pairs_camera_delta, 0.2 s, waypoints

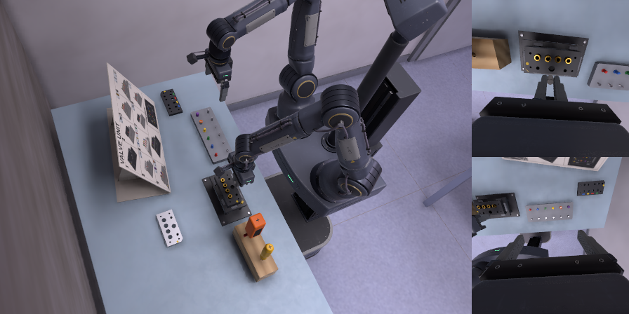R -69 -244 1318, -12 49 86, -41 -82 40, 110. L 5 83 1368, -12 49 86, -41 -82 41, 13. Base. Camera 1349, 12 -49 -86

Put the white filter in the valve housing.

R: position x=+0 y=+0 z=+0 | L: position x=-13 y=+5 z=+10 rotation rx=+0.1 ry=-0.4 rz=+0.3 grip=-6 | base forward=+0 left=+0 turn_left=+0.0
